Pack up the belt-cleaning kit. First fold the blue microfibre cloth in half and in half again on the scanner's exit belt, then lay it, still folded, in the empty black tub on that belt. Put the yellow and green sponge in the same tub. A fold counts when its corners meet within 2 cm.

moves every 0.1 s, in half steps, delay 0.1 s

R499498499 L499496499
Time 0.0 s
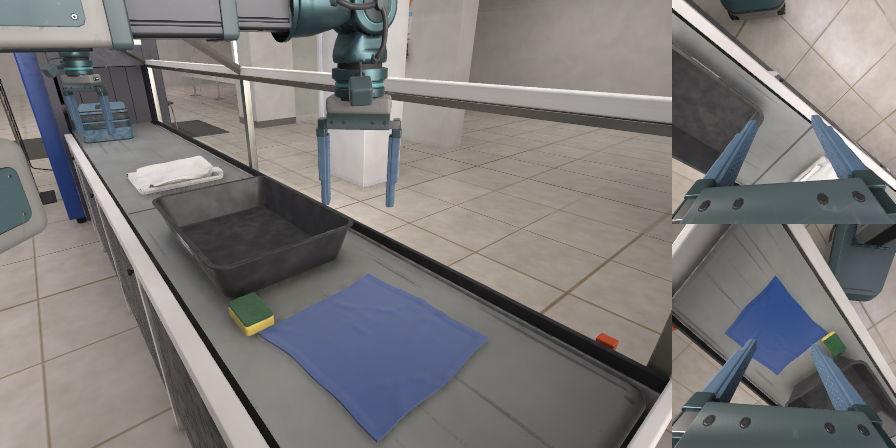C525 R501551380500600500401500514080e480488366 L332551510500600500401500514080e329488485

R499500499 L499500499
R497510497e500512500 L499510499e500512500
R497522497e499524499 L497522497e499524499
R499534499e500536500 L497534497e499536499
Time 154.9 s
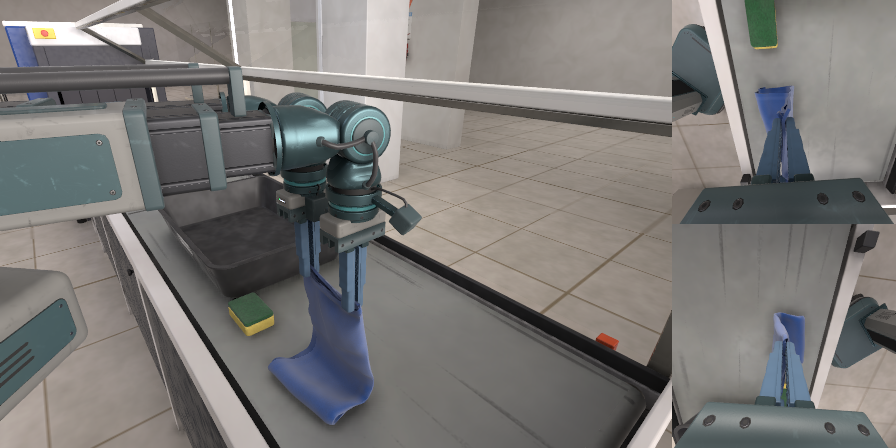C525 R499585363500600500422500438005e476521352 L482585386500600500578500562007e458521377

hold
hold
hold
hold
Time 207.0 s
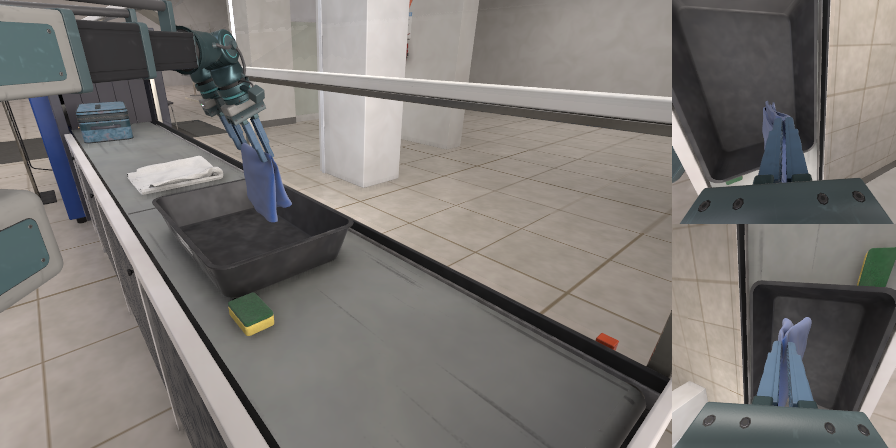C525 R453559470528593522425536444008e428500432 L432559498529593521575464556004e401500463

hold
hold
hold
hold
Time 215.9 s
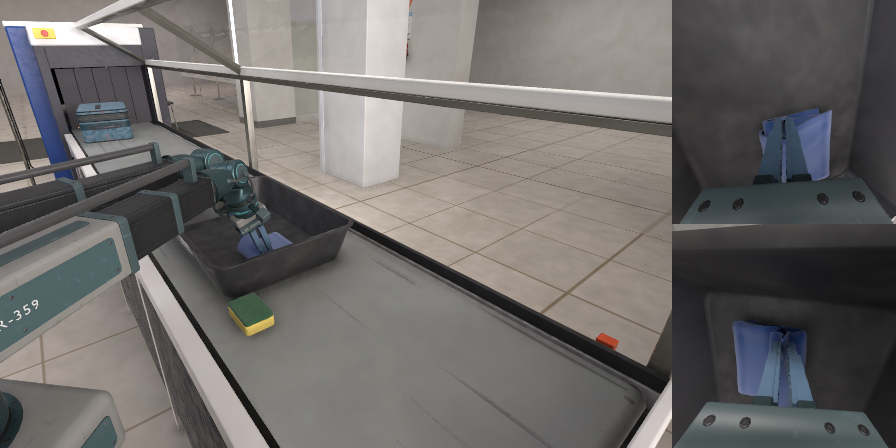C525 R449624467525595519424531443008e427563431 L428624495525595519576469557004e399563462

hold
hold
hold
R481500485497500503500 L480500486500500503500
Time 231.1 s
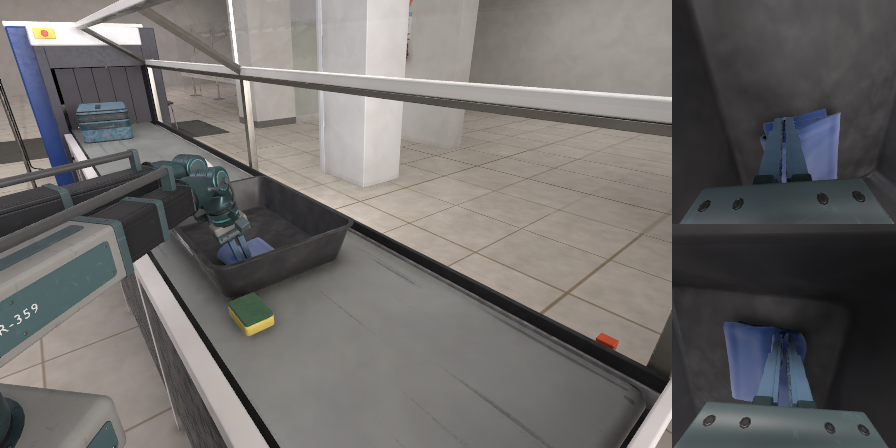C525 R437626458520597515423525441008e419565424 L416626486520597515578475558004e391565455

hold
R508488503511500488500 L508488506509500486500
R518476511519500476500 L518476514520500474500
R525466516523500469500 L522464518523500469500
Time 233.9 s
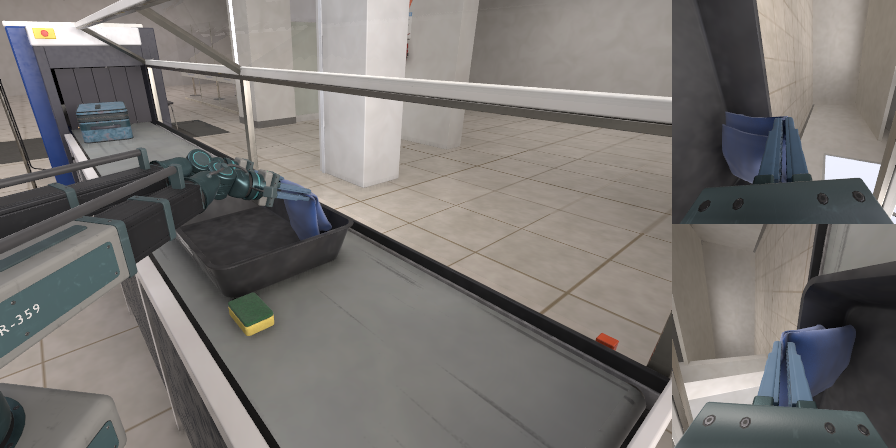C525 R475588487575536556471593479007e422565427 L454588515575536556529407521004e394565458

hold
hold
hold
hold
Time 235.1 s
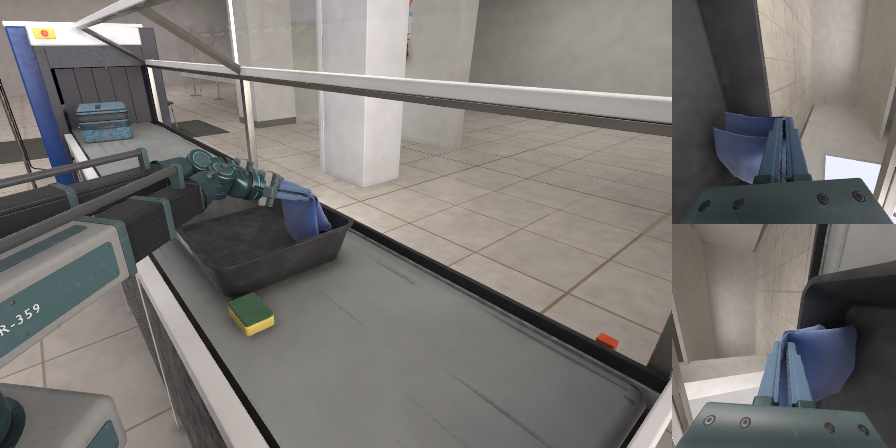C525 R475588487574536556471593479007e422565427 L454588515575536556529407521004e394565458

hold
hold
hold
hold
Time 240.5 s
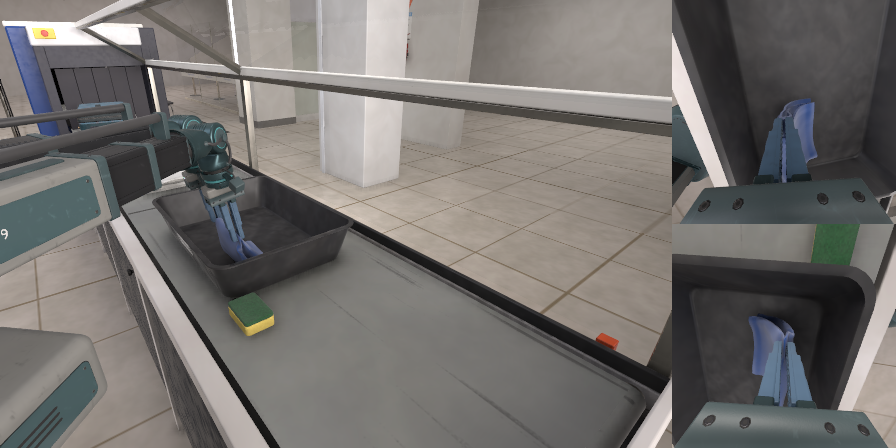C525 R434603456512599509421515440006e420540425 L413603484513599509579484559004e392540456

R499438499e499456501 L499438499e501456501
R499440499e499456501 L499440499e501456501
R499440499e499456501 L499440499e503456503
R499444499e501456501 L499444499e503456503
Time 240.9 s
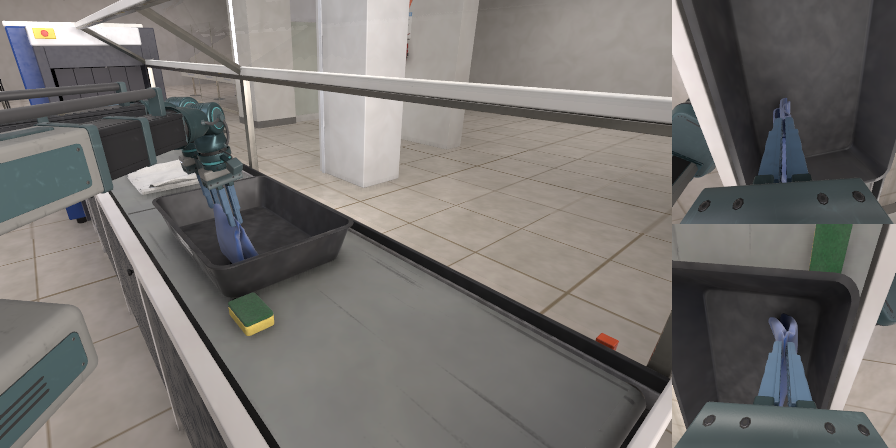C525 R434593456512599509421515440006e420530425 L413593484513599510579484559004e392530456

R499454499e504456504 L499454499e505456506
R500468497e503470503 L499468499e505470506
L499486499499500501500
R499496499
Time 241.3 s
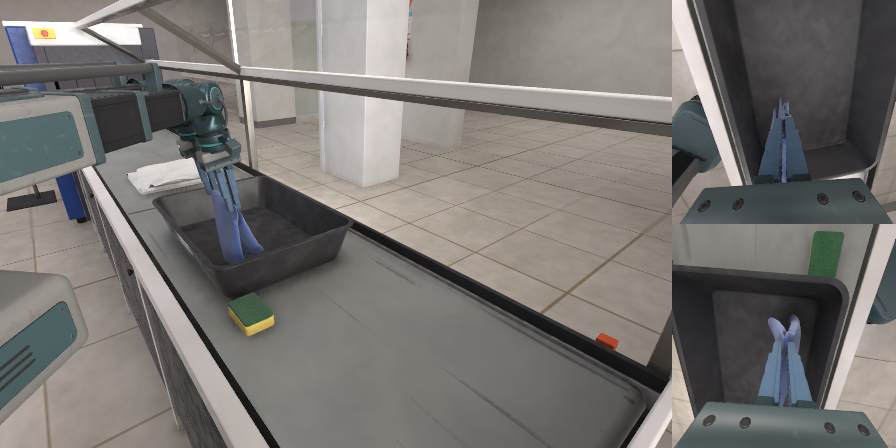C525 R434584456511599509421514440006e421522425 L413584484512599509579485559004e392522457

L497498500
hold
hold
hold
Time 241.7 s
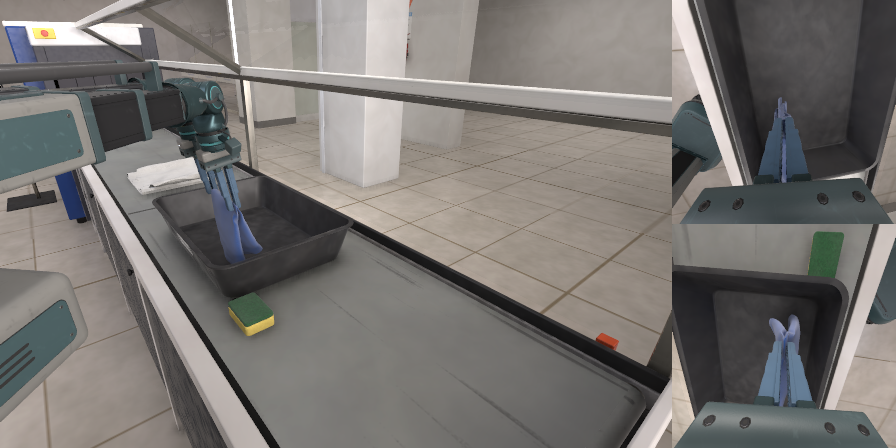C525 R434584456511599509421514440006e421522425 L413584484512599508579486559004e392522457

R503496500 L503496500
R520496514502500496500 L522496516503500497500
R542494530503500495500 L541494531504500496500
R553494539503500495500 L551494540504500496500
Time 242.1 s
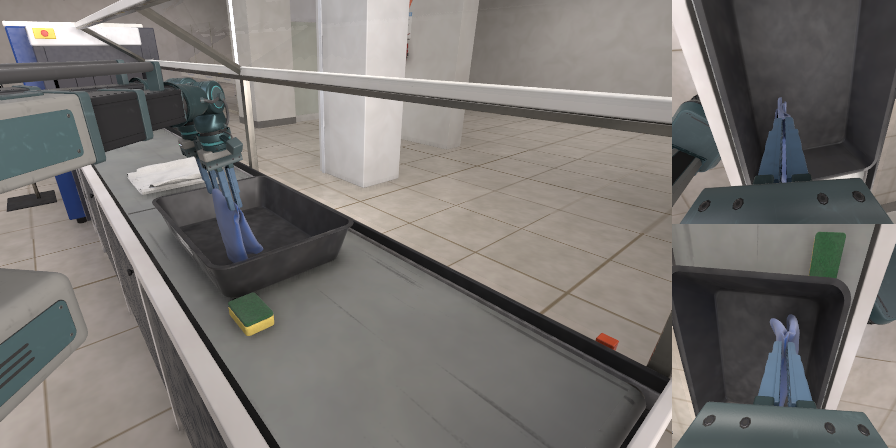C525 R436584457512599509421515440006e422522427 L415584485512599509579485559004e394522458

R554494540505500493500 L554494540505500493500
R553494539505500493500 L553492539505500493500
R552492537505500493500 L552492537505500493500
R552492537505500493500 L552492537505500493500
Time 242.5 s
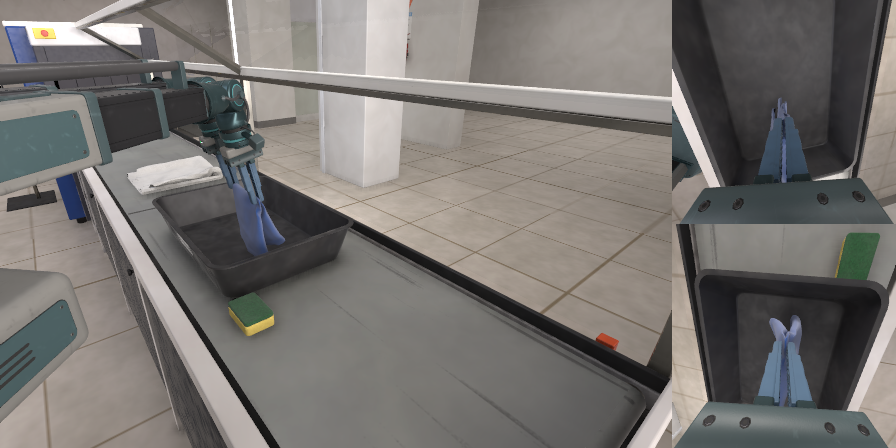C525 R447583466516598512422520441006e430522434 L426583494516598512578480559004e403522465

R552492537505500493500 L552492537505500493500
R551492540505500493500 L551492540506500495500
R553492539505500493500 L550492539506500495500
R552490537506500492500 L550490539505500493500
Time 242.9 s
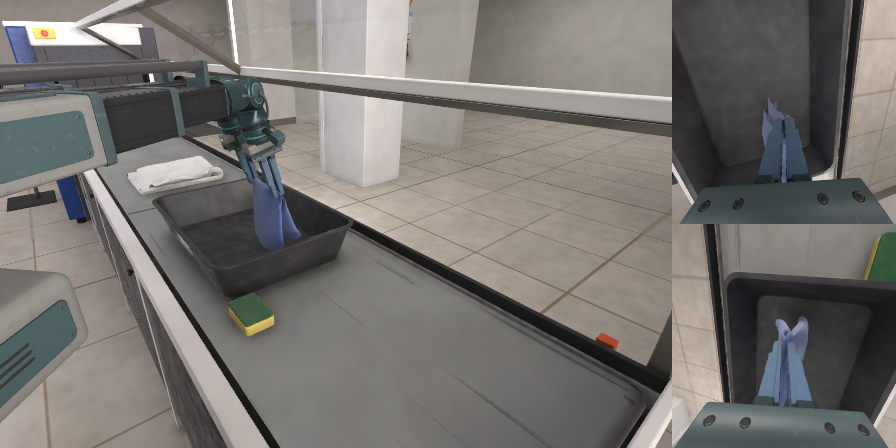C525 R460583476520597515423526441006e440522443 L439583504520597516578474558004e413522474

R547490536505500493500 L549490537505500493500
R538492528504500496500 L539490529505500493500
R529492520504500496500 L527492519
R512492508 L512492508
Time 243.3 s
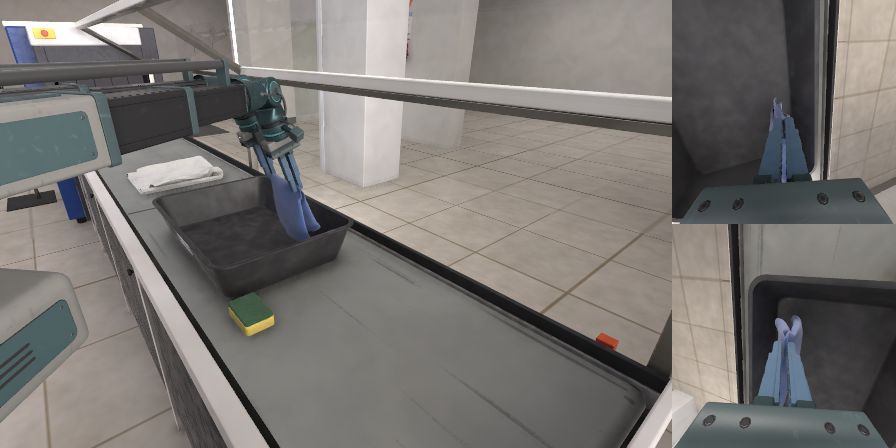C525 R469582483523596518424530442006e445522447 L448582511524595518576470557004e419522478

R501494501
hold
hold
hold
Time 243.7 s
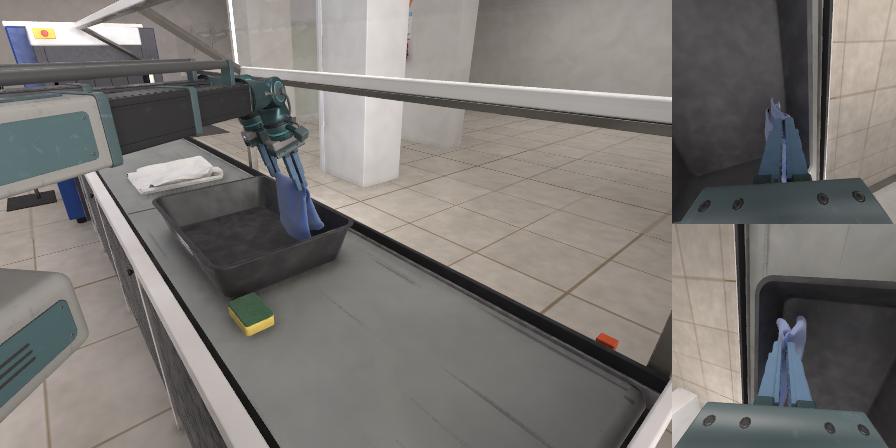C525 R471582484525595519424531443006e446522448 L450582512525595518576469557004e420522479

hold
hold
hold
hold
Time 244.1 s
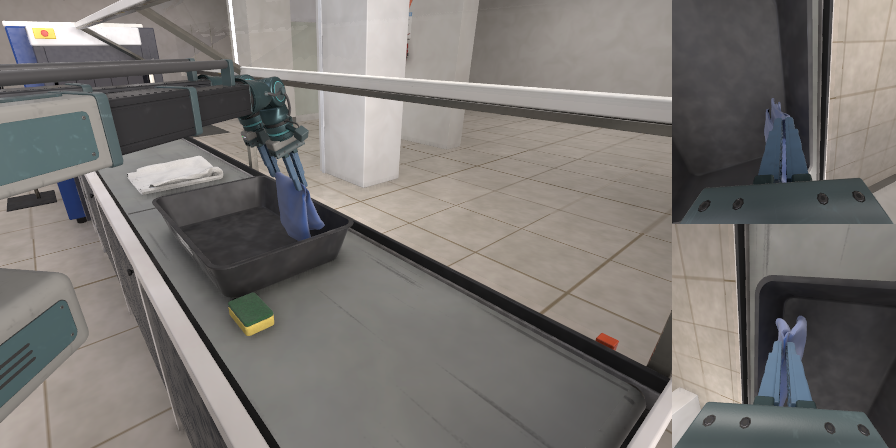C525 R471582484525595519424531443006e446522448 L450582512525595518576469557004e420522479

hold
hold
hold
hold
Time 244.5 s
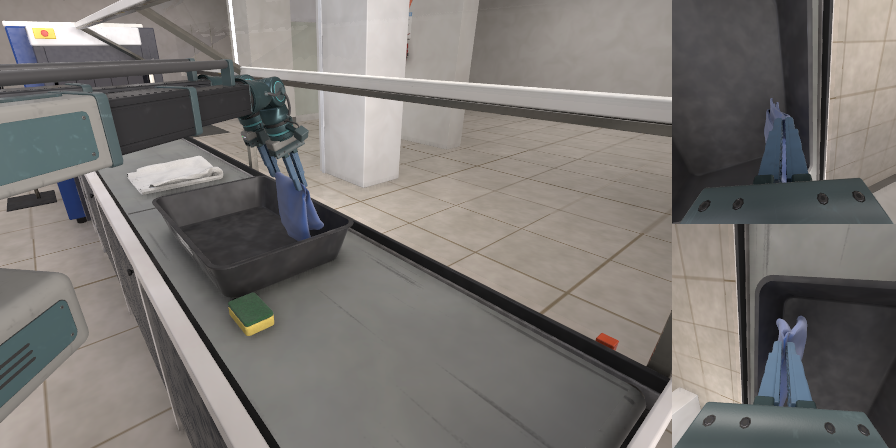C525 R471582484525595519424531443006e446522448 L450582512525595518576469557004e420522479

hold
hold
hold
hold
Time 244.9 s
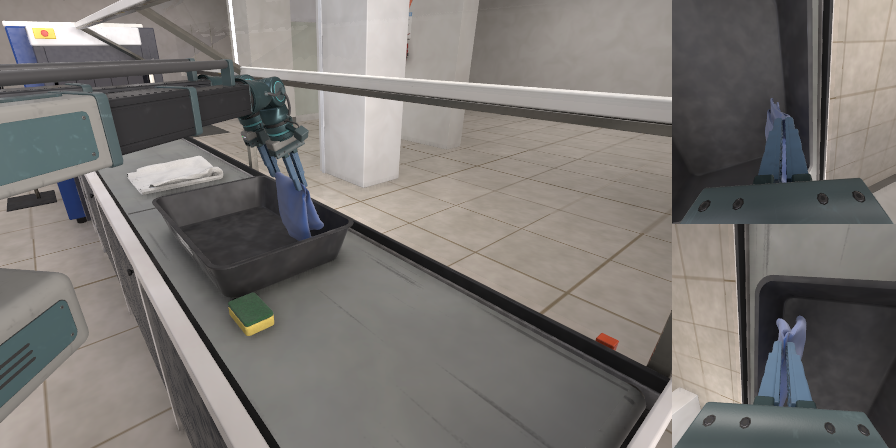C525 R471582484525595519424531443006e446522448 L450582512525595518576469557004e420522479

hold
hold
hold
hold
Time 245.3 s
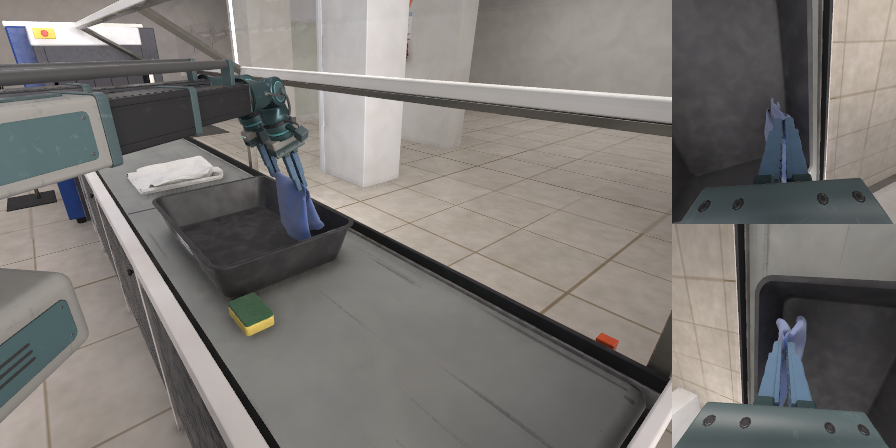C525 R471582484525595519424531443006e446522448 L450582512525595518576469557004e420522479

hold
hold
hold
R499484499509500486500 L499482499511500488500
R499468499519500473500 L499468499520500474500
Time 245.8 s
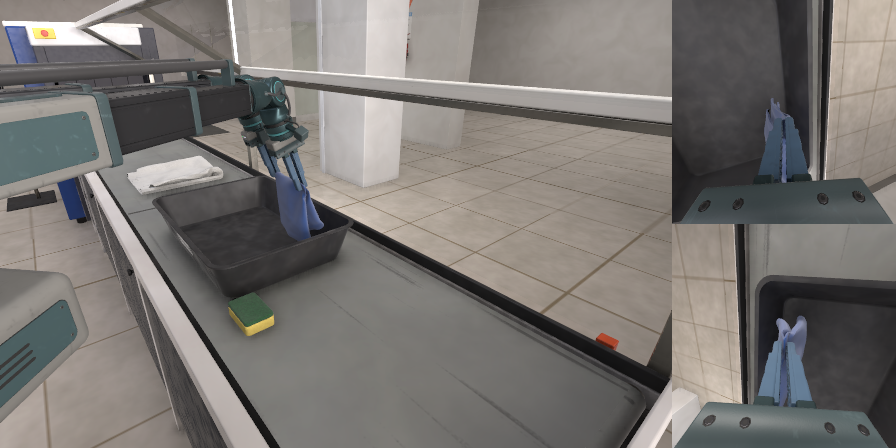C525 R471582484525595519424531443006e446522448 L450582512525595518576469557004e420522479

R496456496523500469500 L495456497525500468500
R497452497525500468500 L496452498525500468500
R499448499525500468500 L499448499525500468500
R500444497523500469500 L499442499523500469500
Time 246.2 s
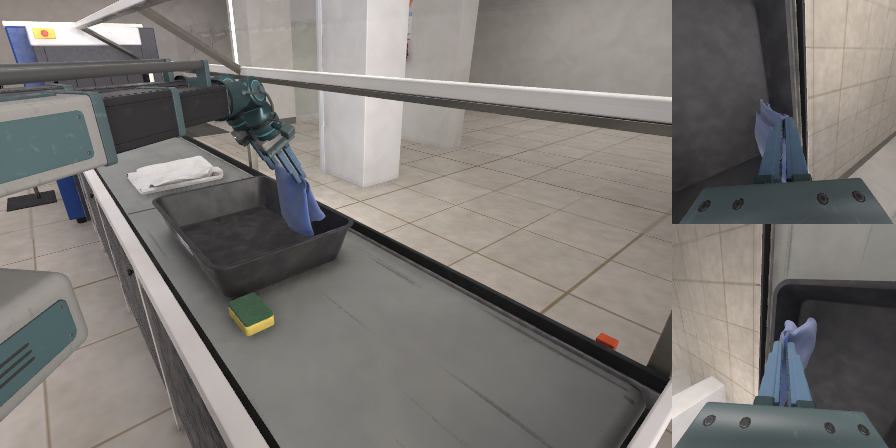C525 R471575484543584533433554449006e436522439 L450575512543584533567446550004e409522470

R502438493523500469500 L500438494523500469500
R505432490525500468500 L504434489523500469500
R511430482525500468500 L510430484525500468500
R516432473523500472500 L517430474523498469500
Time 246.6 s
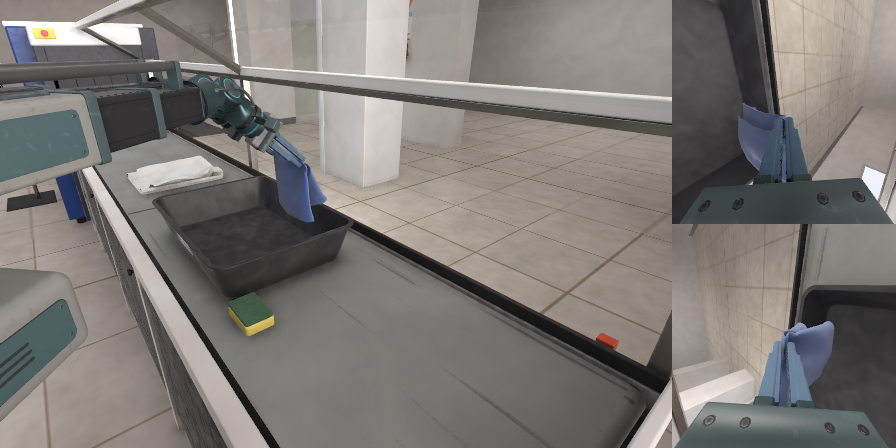C525 R472563483560565546448576460006e427522430 L451563511560566545553425539004e399522461

R531450454517500480500 L533450452516498478500
R549472435506502489504 L548474434508500491500
R557488426502502496500 L556488427
R557494423501500499500 L557494426
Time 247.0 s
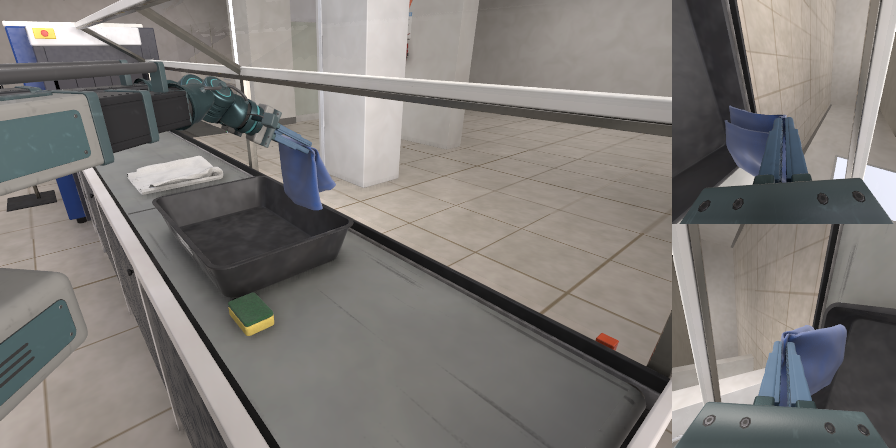C525 R480553472569550552460586470006e430522413 L459553500569550552540413530004e402522445

R554496423 L556496424
R554496423 L553496421
R552496422 L552496420
R549498419 L549496419
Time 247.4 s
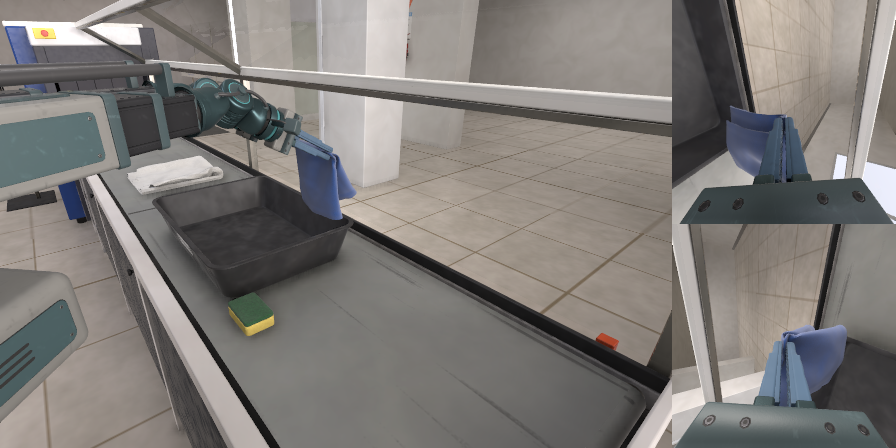C525 R491553458569550553460587470006e437522402 L470553486569550552540413530004e410522434

R548500418499502501500 L546500419
R548502418 L545502418499500501500
R543504416497500503500 L543506416497500503500
R536508414496500504500 L538508413496500504500
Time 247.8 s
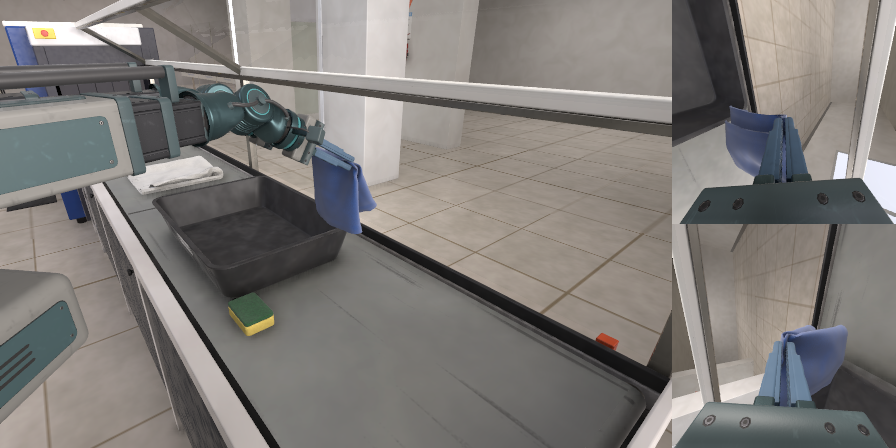C525 R503554438568551552459586469006e446522383 L482554466568551552541414531004e421522415

R529512413494500505500 L529512413495500507500
R524518409492500509500 L523520411492502509500
R520528411489502515500 L520530411488502513500
R515538412485502519500 L517540413485500519500
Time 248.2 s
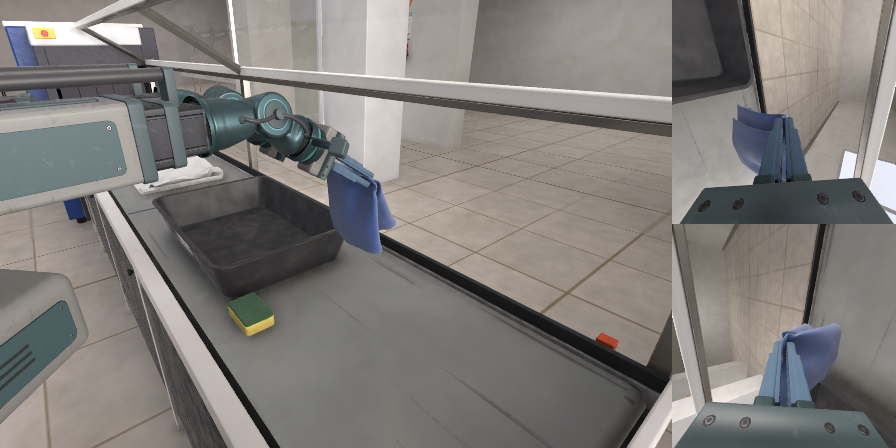C525 R509557422565556550455583466006e450522372 L488557450566556550545417534004e426522404

R512546414480500523500 L514546416483500523500
R510550414478500527500 L510550414480500526500
R508550415478502530500 L507550414478500530500
R507548414475502530500 L504550414477500531500
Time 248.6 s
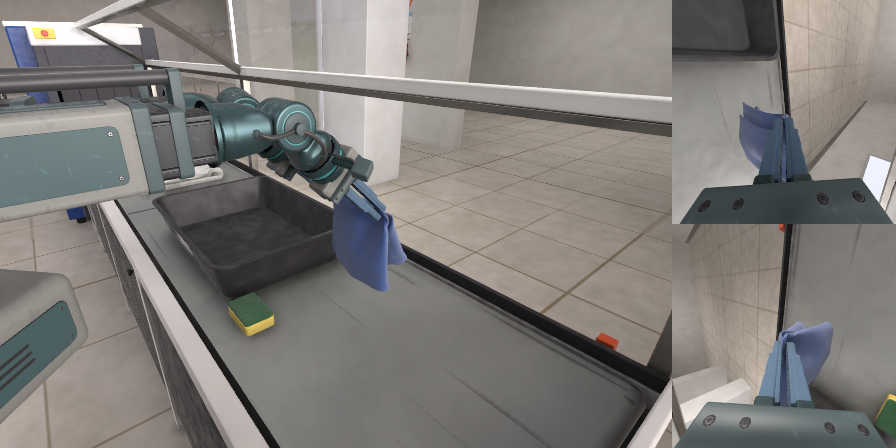C525 R513569401553574541441567455006e460522360 L492568429554574540559433545003e437522390

R500544415475500530500 L500546415477500531500
R492540416477500531500 L494540417477500531500
R481536421475500532500 L481536421477500531500
R470530427474500531500 L469530426474500531500
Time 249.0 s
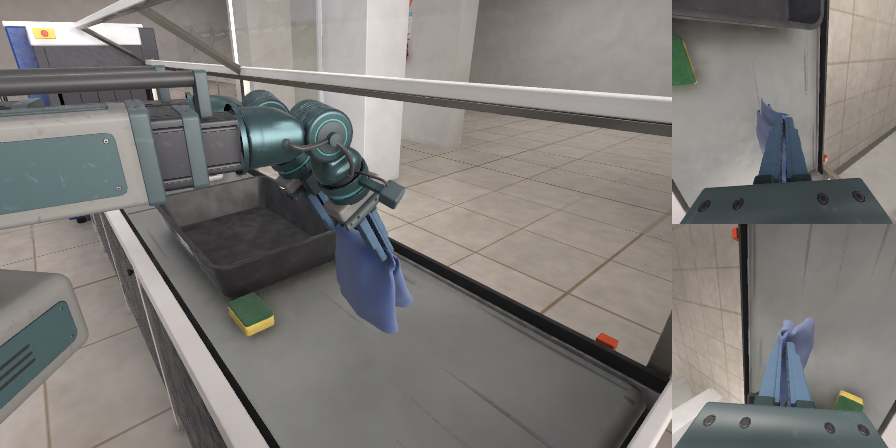C525 R513578383535590527428544446006e469522354 L492578411535590527572456554003e448522383

R459524432474502531500 L459524432474500531500
R452518436475500530500 L453518438477502531500
R450512440477500531500 L448514442477502531500
R450506443477500531500 L448508444477500531500
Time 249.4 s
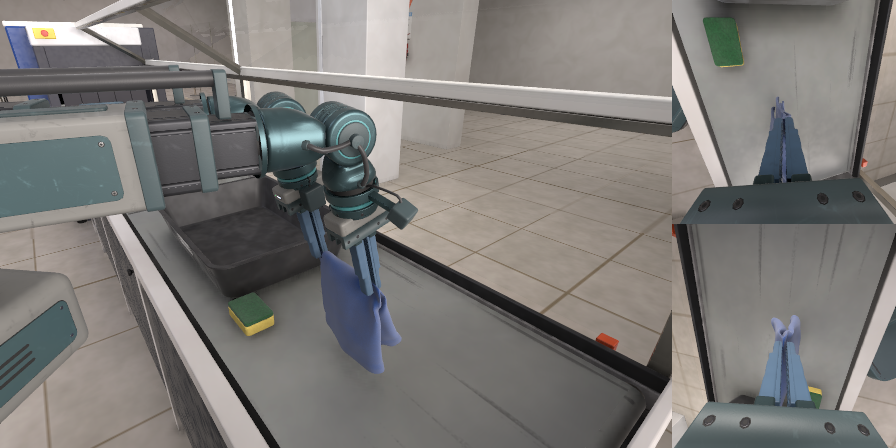C525 R505583371516598512422520441005e472522352 L484583398516598512578480559003e451522381

R447500446475500532500 L447502449475500532500
R444494448474500531500 L444494451475500532500
R441488454475500530500 L439488455477500531500
R437482459475500530500 L437482459478500530500
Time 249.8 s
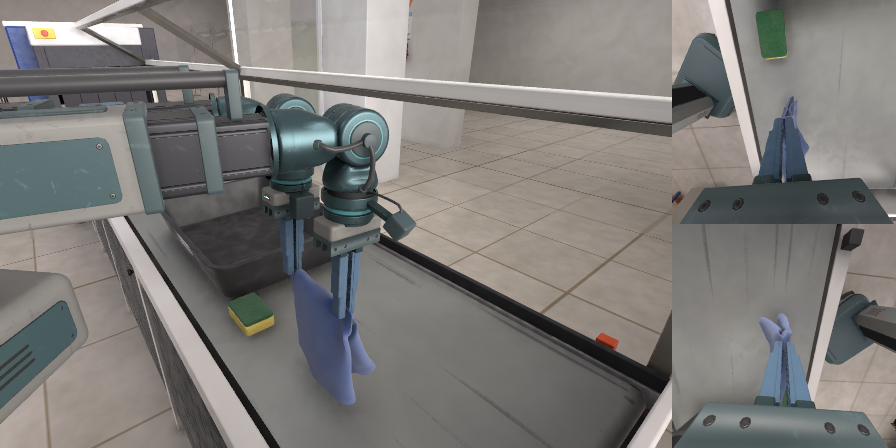C525 R493584358490599493421488440005e475522352 L472584386490599493580512559003e454522381

R448482468481500524504 L448482468481500524500
R463484479486500518500 L463484479486500518500
R481490490 L479490489
hold
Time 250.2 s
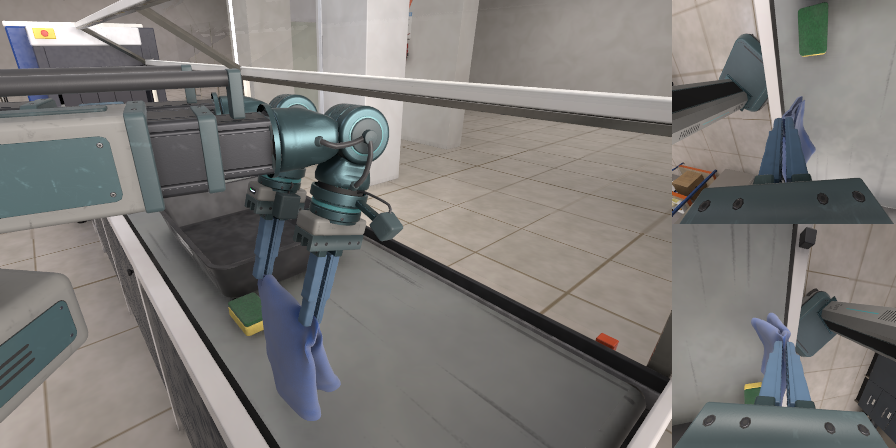C525 R484582352476595482424470442005e476522353 L463582380476595482576530557003e454522382

R499496499 L497496500499500501500
hold
hold
hold
